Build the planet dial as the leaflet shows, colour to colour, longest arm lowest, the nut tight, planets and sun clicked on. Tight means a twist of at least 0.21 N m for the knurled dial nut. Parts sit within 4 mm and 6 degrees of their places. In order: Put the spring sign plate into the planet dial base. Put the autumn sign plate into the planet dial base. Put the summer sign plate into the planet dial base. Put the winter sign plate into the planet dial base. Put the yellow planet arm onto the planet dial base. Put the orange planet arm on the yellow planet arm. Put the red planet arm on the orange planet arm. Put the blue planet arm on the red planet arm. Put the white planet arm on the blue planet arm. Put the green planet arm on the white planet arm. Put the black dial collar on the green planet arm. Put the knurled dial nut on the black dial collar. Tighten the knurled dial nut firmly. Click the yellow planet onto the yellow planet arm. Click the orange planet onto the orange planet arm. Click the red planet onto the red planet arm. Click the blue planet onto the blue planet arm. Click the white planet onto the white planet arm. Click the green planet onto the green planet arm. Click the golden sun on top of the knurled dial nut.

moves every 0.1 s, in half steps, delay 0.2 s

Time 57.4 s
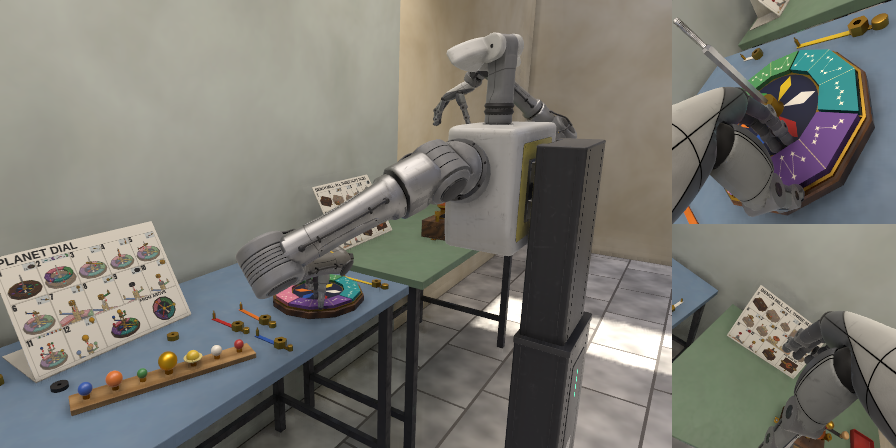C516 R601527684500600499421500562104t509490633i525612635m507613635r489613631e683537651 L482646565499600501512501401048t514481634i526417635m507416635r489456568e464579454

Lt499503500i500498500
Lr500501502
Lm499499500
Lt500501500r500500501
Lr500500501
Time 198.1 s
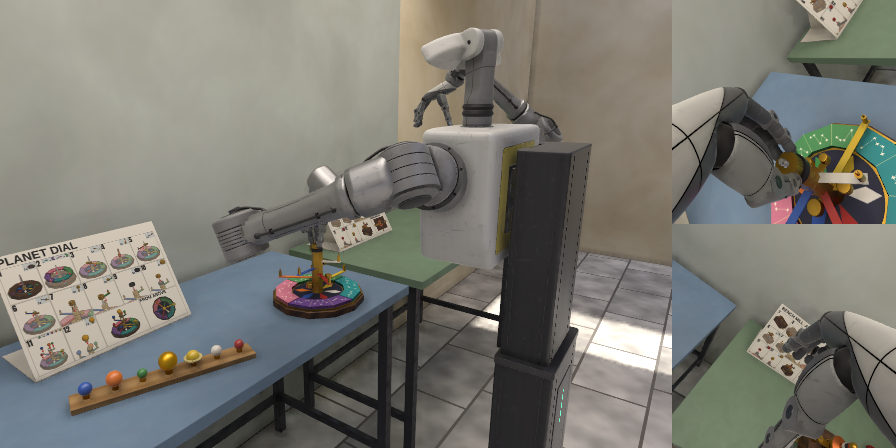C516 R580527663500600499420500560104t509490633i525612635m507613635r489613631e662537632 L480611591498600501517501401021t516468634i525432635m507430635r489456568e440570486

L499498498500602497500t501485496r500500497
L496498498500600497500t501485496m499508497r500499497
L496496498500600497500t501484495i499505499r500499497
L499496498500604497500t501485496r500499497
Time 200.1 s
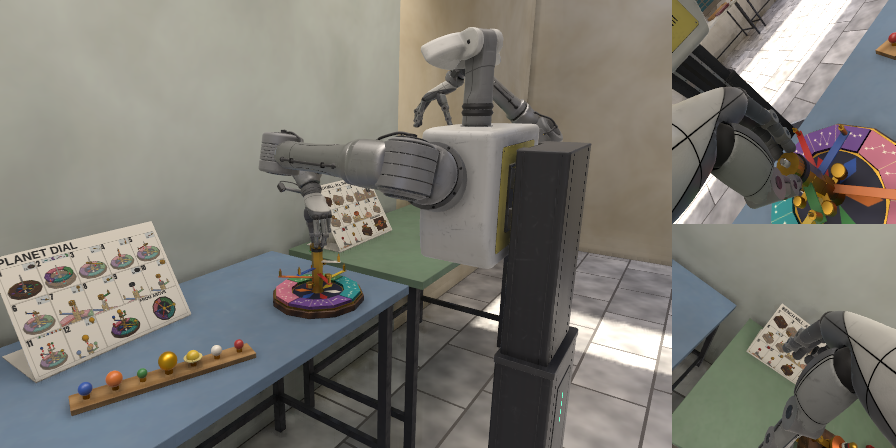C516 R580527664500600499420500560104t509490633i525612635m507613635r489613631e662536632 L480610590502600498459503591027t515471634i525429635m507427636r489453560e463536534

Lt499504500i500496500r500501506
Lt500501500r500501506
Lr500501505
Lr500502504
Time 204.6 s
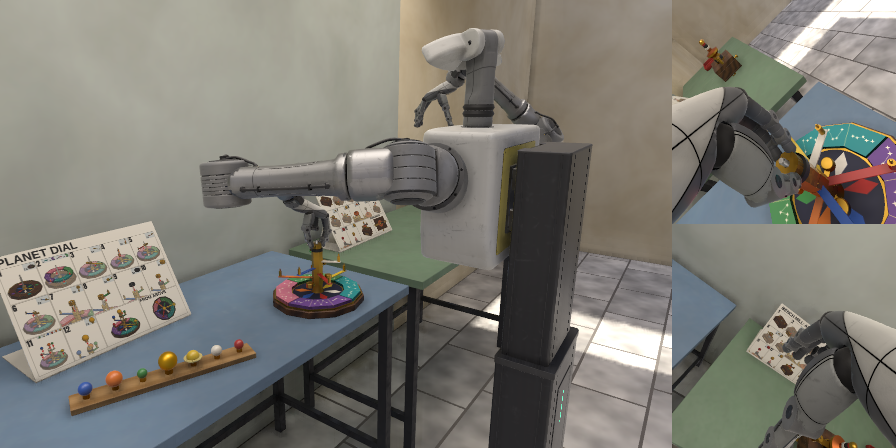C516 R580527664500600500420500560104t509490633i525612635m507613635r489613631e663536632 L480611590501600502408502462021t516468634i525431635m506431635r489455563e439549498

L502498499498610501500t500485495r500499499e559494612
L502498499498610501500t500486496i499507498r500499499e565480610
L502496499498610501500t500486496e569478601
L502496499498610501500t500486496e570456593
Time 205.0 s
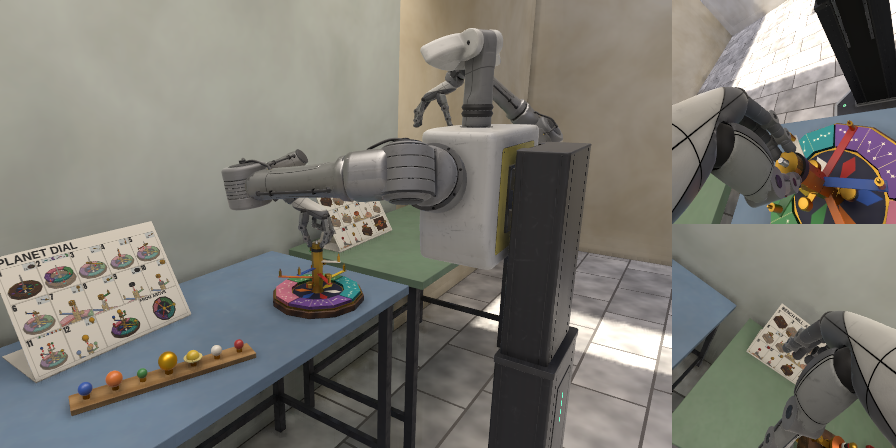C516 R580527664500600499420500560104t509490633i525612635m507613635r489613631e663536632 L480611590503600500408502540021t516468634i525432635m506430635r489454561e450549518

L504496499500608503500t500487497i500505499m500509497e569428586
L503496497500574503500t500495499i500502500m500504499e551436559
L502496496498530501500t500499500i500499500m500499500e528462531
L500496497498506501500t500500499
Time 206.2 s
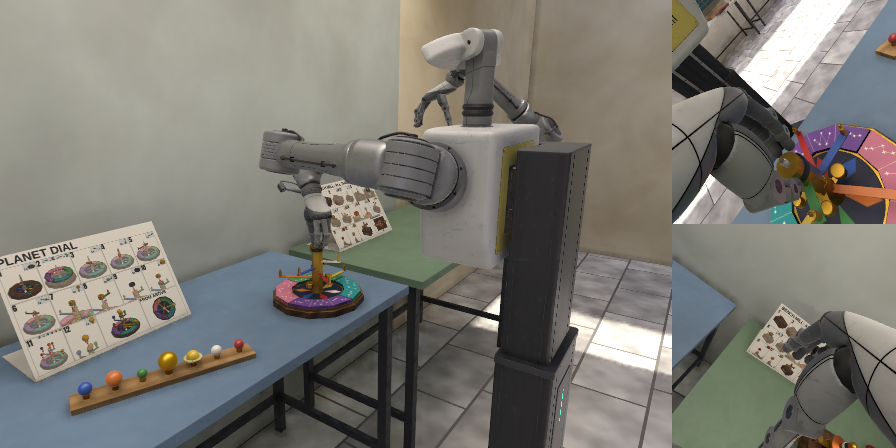C516 R580527664500600499420500560104t509490633i525612635m507613635r489613631e663536632 L480611590501600498459502591037t514476634i525424635m506423635r489455565e463536534

Lr500501504
Lr500501503
Lt500500501
hold
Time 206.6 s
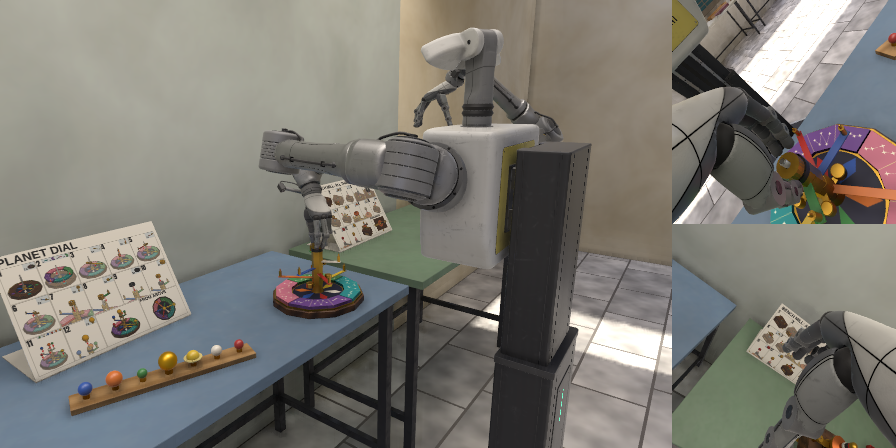C516 R580527664500600499420500560104t509490633i525612635m507613635r489613631e663536632 L480611590501600498459503591037t514476633i525423635m507423635r489456571e463536534

Li500499500e501516502
Le499528498
L499498496500498500500e497538497
L499498496500464500500
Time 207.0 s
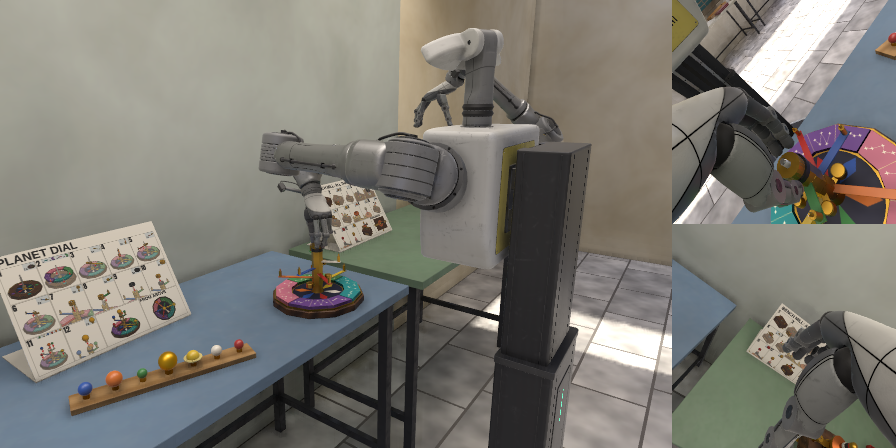C516 R580527664500600499420500560104t509490633i525612635m507613635r489613631e663536632 L480611590501600498459502591037t514476634i525422635m507423635r489457571e462538534

L501500494500422500500
L501500494500398500500e451508444
L501498494502392499500
L501496494502390499500e438494413
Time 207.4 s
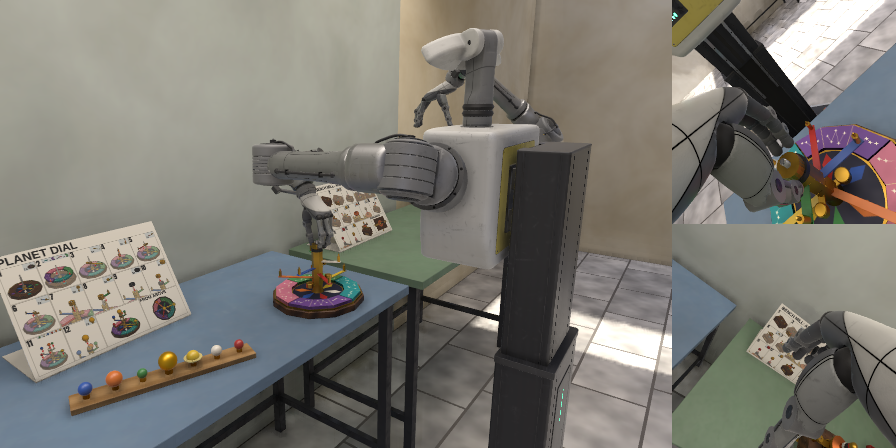C516 R580527664500600499420500560104t509490633i525612635m507613635r489613631e663536632 L481611590501600499416502554037t514476634i525422635m507423635r489457571e455542526

L502496496502390499500
Re500498500 L502496496503390497500e449474407
L502498496503392497500
L502496496503402497500e471448431
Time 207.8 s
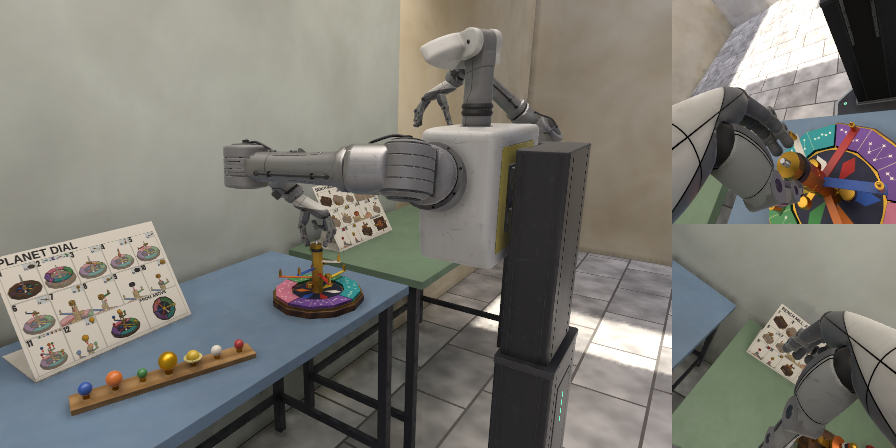C516 R580527664500600499420500560104t509490633i525612635m507613635r489613631e663536632 L481611591501600500401501486037t514476634i525422635m507423635r489457571e443539507

L503498497504414499500
L502498499504422499500e502410477
L502498496504432499500e511418494
L503496495503444497500e500470484
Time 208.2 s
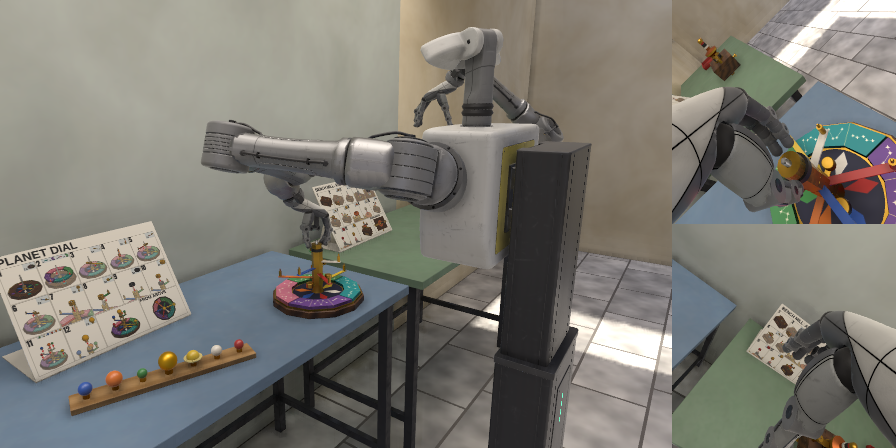C516 R580527664500600499420500560104t509490633i525612635m507613635r489613631e663536632 L480611591500600501431501428037t514476634i525422635m507423635r489457571e439523497

L508498494503452497500e479548463
L505502493502450499500e472604453
Re498500501 L501502494501432502500e480636460
L500500497501408502500
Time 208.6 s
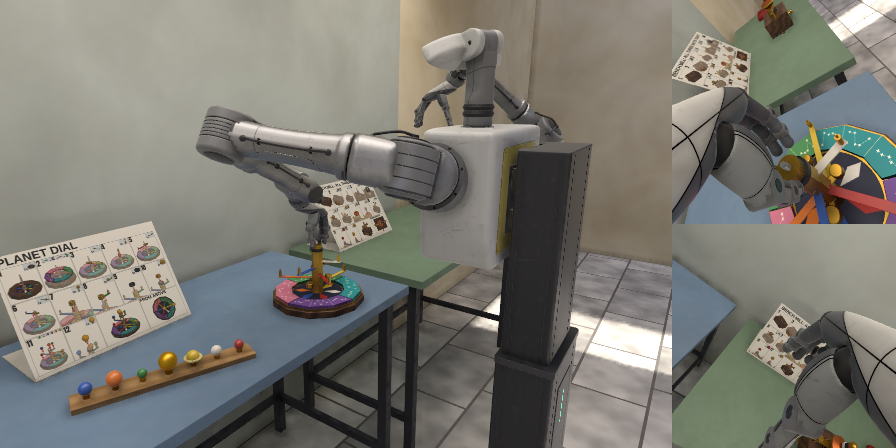C516 R580527664500600499420500560104t509490633i525612635m507613635r489613631e663536632 L480610591501600501464501407037t514476634i525422635m507423635r489457571e437529490

L500498500504394502500
L506498501504392502500t500498500i500499500m500501500
L504498499501392502500t501495500i500503500m500504500e531550575
L502500499500392503500t501494500i500507500m500507500
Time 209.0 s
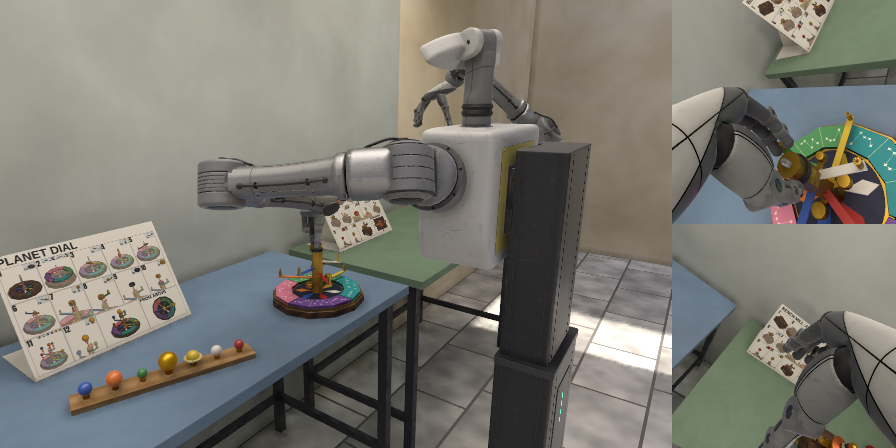C516 R580527664500600499420500560104t509490633i525612635m507613635r489613631e663537632 L480610591500600502535502406037t514476634i525422635m507423635r489457571e438551492

L500500497498424504500t501495500i500510500m500505500
L502500496498468504500t501495500i500506500m500505500
L502500496500524503500t500500499i500504500m500505500e491486486
L501500494498574501500t500497499i500499500m500501500
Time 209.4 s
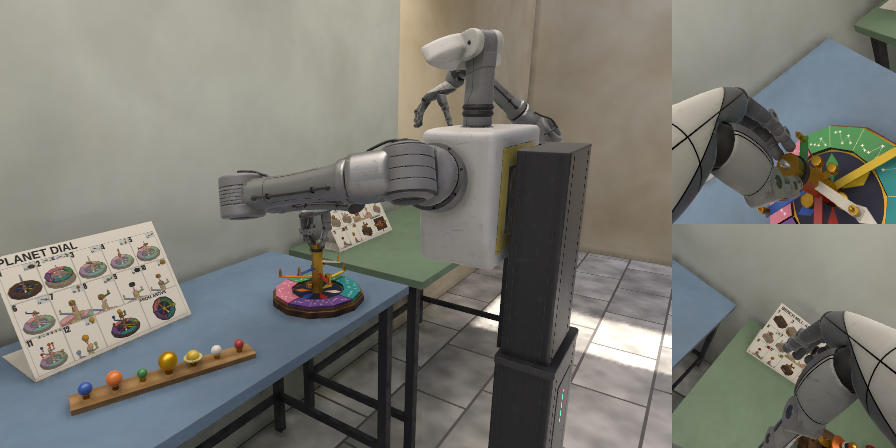C516 R580527664500600499420500560104t509490633i525612635m507613635r489613631e662536632 L480611591498600502577502436025t515471635i526430635m507429636r489457571e443557504

L501500494498602501500t501491497i500503499m500503498r500500498e463462421
L501500494500610500500t501484496i499506498m500505497r500500497
L502500496500610497500t501483496i499508498m500507497r500500497e477438444
L500500497500610497500t501485496r500500497
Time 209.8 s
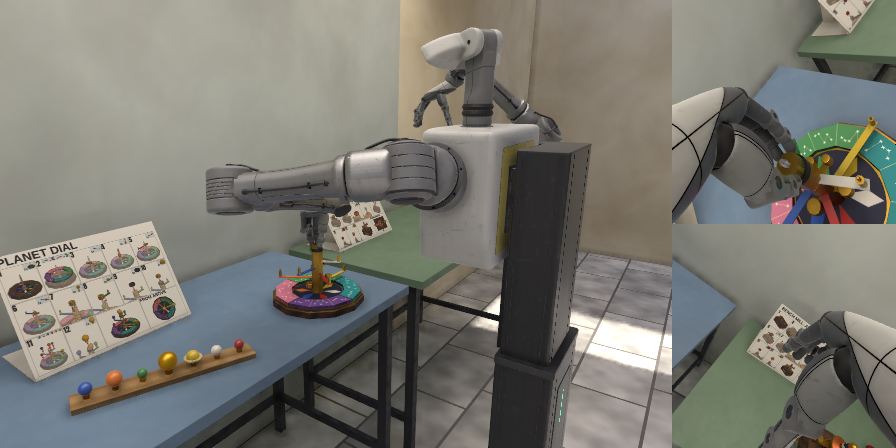C516 R579527663500600499420500560104t509490633i525612635m507613635r489613631e662536632 L480611591498600501525502403022t515469633i526431635m507430635r489457570e437549491

L500498497502596496500t501485496m500508497r500500497
L500498497502574496500t501485496r500500497
L499498498502562499500t501485496r500500497
L499498498500558500500t501485496r500499497e514468535
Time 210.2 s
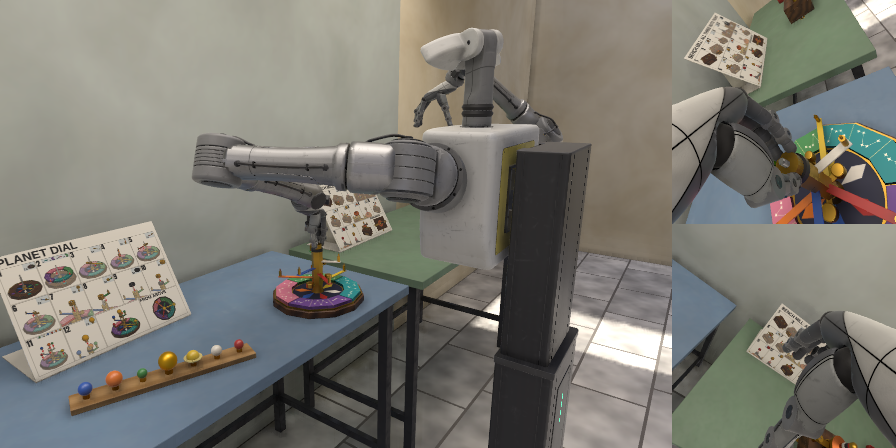C516 R580527664500600499420500560104t509490633i525612635m507613635r489613631e663537632 L480611591500600502457502410021t516468634i526432635m507430635r489457566e437530490

L500498500500566500500t501485496r500499497e501558520
L499498498499576498500t501485496r500499497
L499498498500586497500t501485496m499507498r500499498
L502498499499598498500t500486496
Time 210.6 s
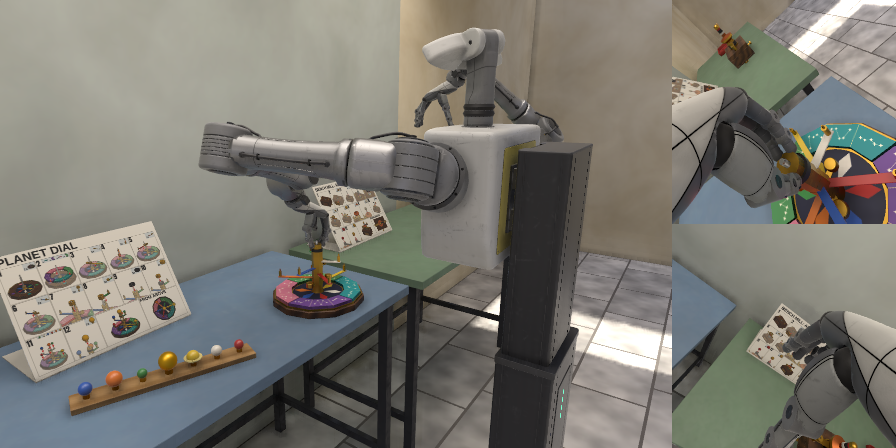C516 R580527663500600499420500560104t509490633i525612635m507613635r489613631e662536632 L480611591500600502420501440021t516468634i526431635m507430635r489456562e438535495

L502498499499606498500t500487496r500498499
L503498500499610498500t500487496i498508497e556528605
L503498497498610501500t500487496e564504608
L503498497498610501500t500487496e569490601
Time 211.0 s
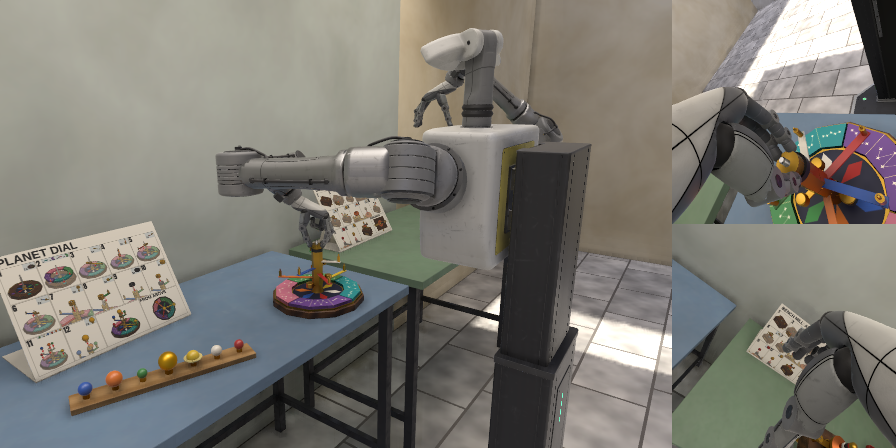C516 R580527664500600499420500560104t509490633i525612635m507613635r489613631e662536632 L480611590503600501402502521021t516467634i526431635m506430635r489453560e445545511

L503496497498610501500t500487496i499508498m501508497
L503496497498610501500t500486496i499507498e570470585
L504496499498594501500t500492498i500504499m500505498e563448573
L504496499497552503500t500499500i500499500m499501500
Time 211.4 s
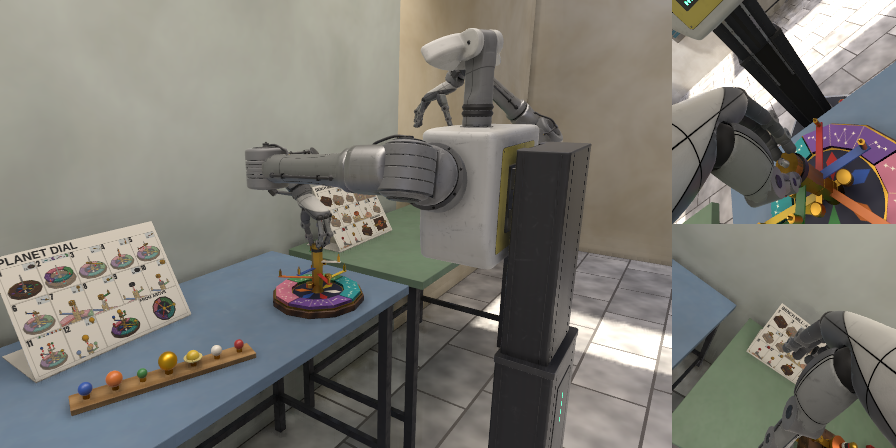C516 R579527664500600499420500560104t509490633i525612635m507613635r489613631e662536632 L480611590502600499446502584020t516468634i525432634m507430635r489453560e458541529

L506496498498518501500t500501500i500498500m499500500
L505496496m500499500
Lt500500499i500499500m500499500
Li500499500m500498500
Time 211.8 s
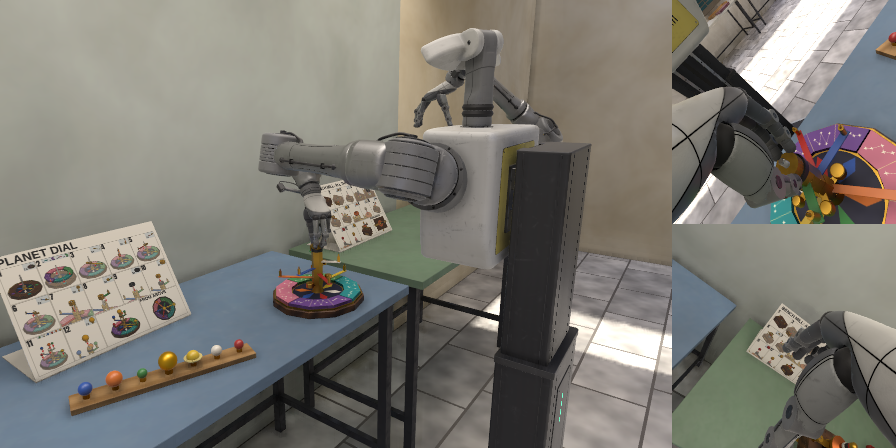C516 R580527664500600499420500560104t509490633i525612635m507613635r489613631e662536632 L480611590502600498459502591025t515471634i525430635m506429635r489453560e462537534

Lt500502500i500496500m500496500
Lt499505500i500494500m500494500r500502504
Lt499506501m501495500r500503507
Lt499504500i500497501r500502508
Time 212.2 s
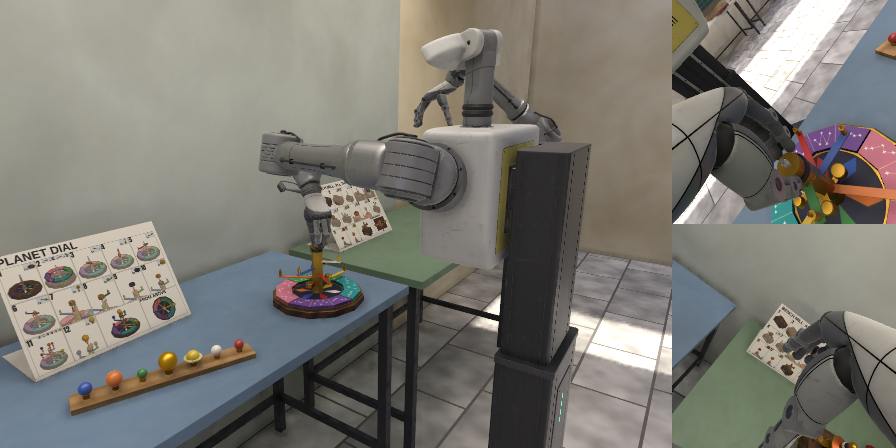C516 R580527664500600499420500560104t509490633i525612635m507613635r489613631e662536632 L480610590502600498459503591033t515474634i525425635m506424635r489455562e462537534

Li500498501r500501506
Lr500500504
hold
hold
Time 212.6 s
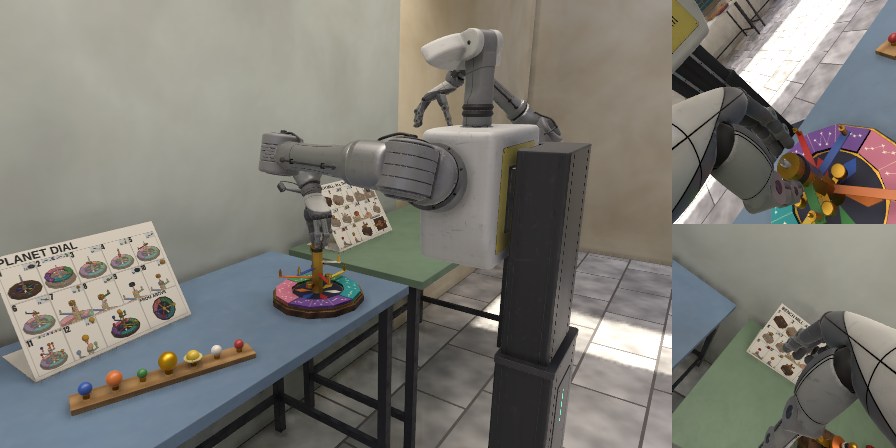C516 R580527664500600499420500560104t509490633i525612635m507613635r489613631e662536632 L480610590502600498459503591038t514476634i525423636m507422635r489456570e462537534

L502500496501452502500r500500501e486500486
L501502494501404502500t500499501i500502500m500502500
L498500494502384499500t501496501i500506500m500505500e442494436
L499498496500390497500t501492500i500509500m500509500
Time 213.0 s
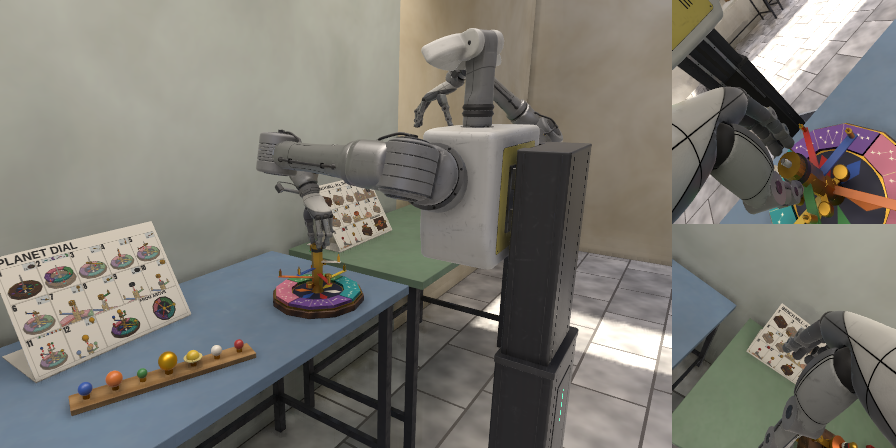C516 R580527664500600499420500560104t509490633i525612635m507613635r489613631e662536632 L481611590501600499431501572038t514476634i525423636m507422635r489456571e458537529

L500496497500430497500t502490500i500511500m500511500
L503498497503472497500t502489500i500511500m500511500
L504500499502494499500t500496500i500501499m500501499
L502500499502504499500t501487496i499504498m500505497r500500499
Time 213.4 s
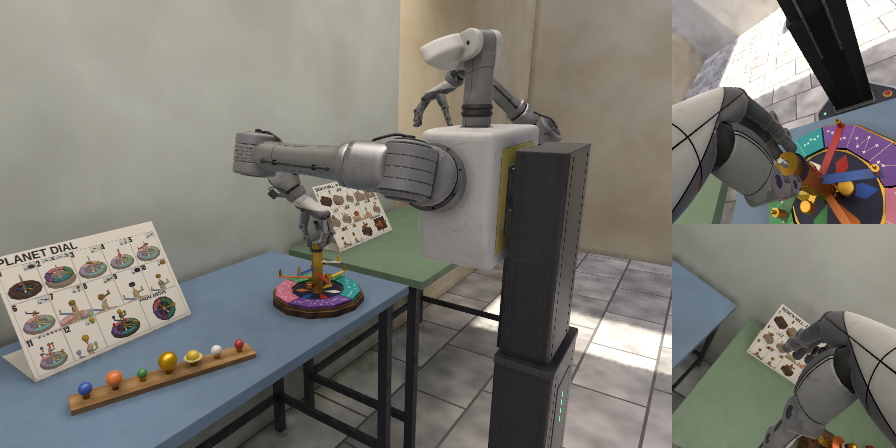C516 R580527663500600500420500560104t509490633i525612635m507613635r489613631e662537632 L481611590502600500404502527023t515470635i526432636m507431637r489456571e449535519

L500500497502524499500t503475491i498509496m499510494r500500497e515506524
L500500497500546500500t504469487i497514495m499514493
L502498496500558500500t503470488i498515495r500500497
L501498494500560500500t503469488i498518494m500516494r500500497e537508547
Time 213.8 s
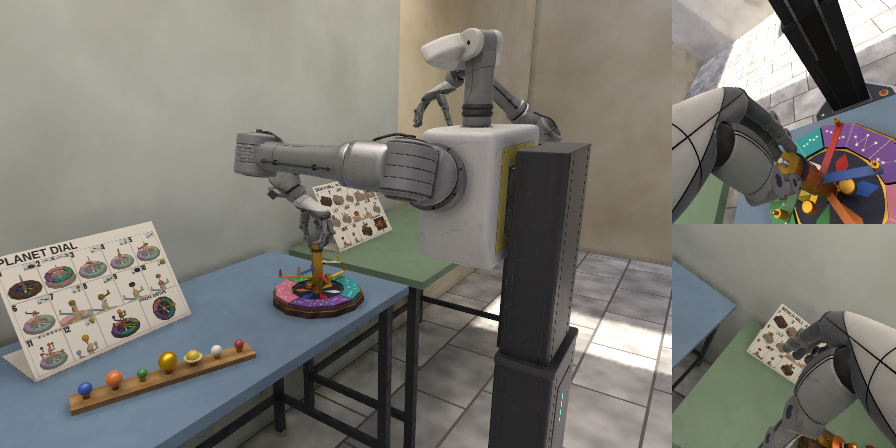C516 R579527664500600499420500560104t509490633i525612635m507613635r489613631e662536632 L480611590502600499412502547020t516468634i525431636m506431635r489456568e452536522

L499498493500560500500t503470489m500514495r500500497
L499498493498562501500t503470489r500500497
L498498494500562503500t503470488m501513494r500499497e536504540
L498498494500556503500t503469488r500499497
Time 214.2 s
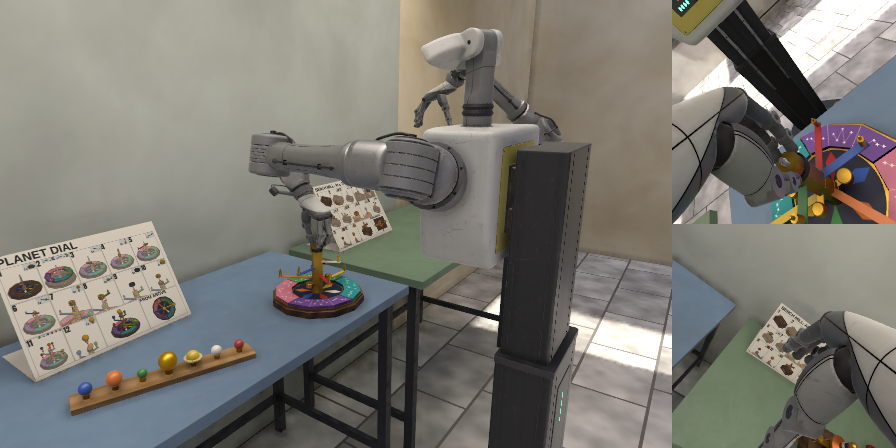C516 R580527664500600499420500561104t509490633i525612635m507613635r489613631e663536632 L481611590503600499436503577018t516468634i527433635m505433635r489456565e458537530

L498498494498536501500t503470488r500499497
Lt503470488
Lt503470488r500499498
Lt503470488
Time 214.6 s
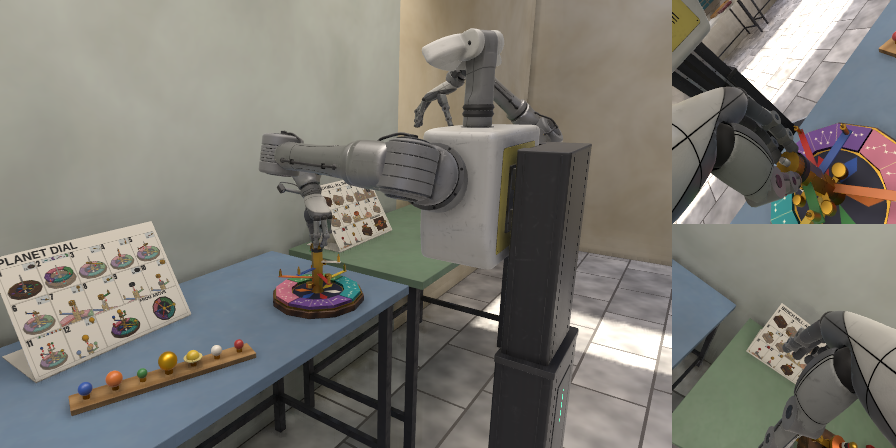C516 R580527664500600499420500560104t509490633i525612635m507613635r489613631e662536632 L481611590502600498458503591018t516467634i527433636m505433635r489455562e462537534

Lt502477492i496513496m501510496
Lt500492498i499505499m500503499
Lt500501500i501500500m500499500r500501501
Li501500500
L495498494501502502500i500499500m500499500
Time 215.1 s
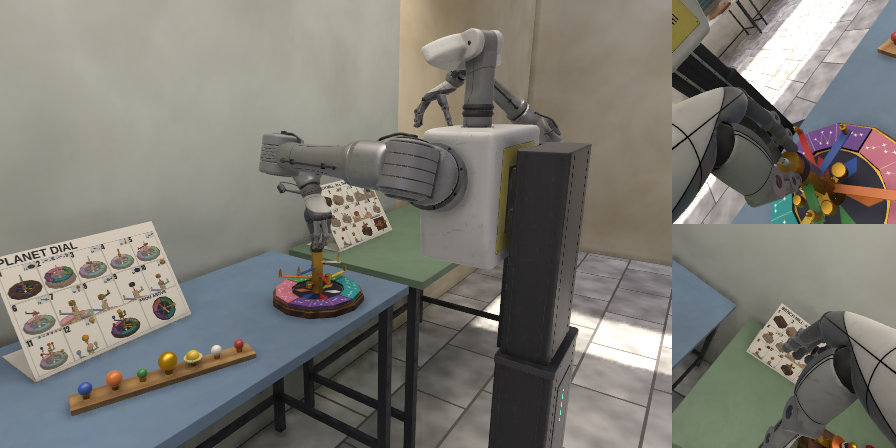C516 R580527664500600499420500560104t509490633i525612635m507613635r489613631e662536632 L480611590502600498458503591020t515469634i527432636m505433635r489454561e462537534

Lt500500499i500498500
L499498496t500502499i500496499m500498499
Lt499505500i499492500m501494499r500501503
Lt499509500i499490500m502490499r500501506
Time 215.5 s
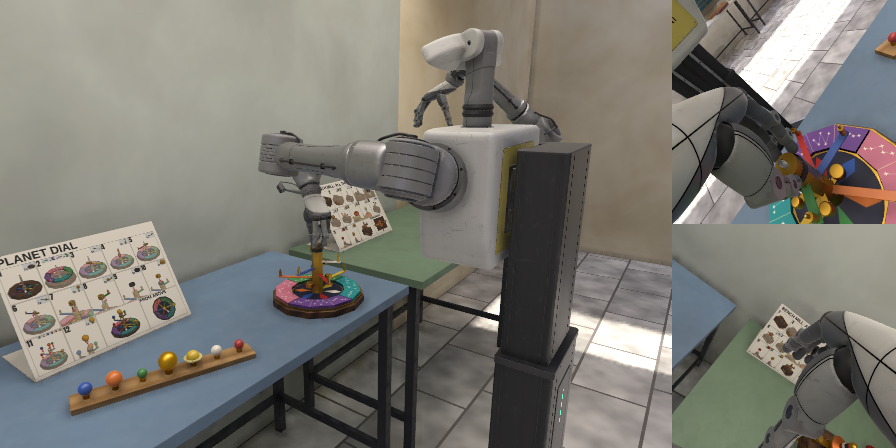C516 R580527664500600499420500560104t509490633i525612635m507613635r489613631e662536632 L480611589501600498459502591024t515471634i528431636m505430636r489455561e462537534

Lt499506501i499493500m502492500r500501506
Lt500502500m501496500r500500506
Li499500499m500500501r500500504
Lt500499500i499500500m500501500r500500503
